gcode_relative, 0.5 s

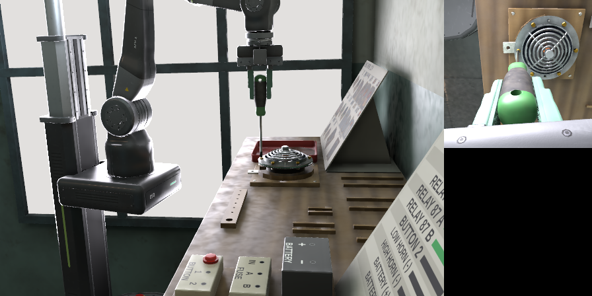R 506 -67 219, -1 0 -100, 95 32 0, 31. Base. Camera 893 -1253 378, -38 90 -23, 92 38 -4

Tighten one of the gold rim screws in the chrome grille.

G91 G1 X1.2 Y-3.2 Z-0.9 A-0.2 B-0.3 C1.5 S21.5
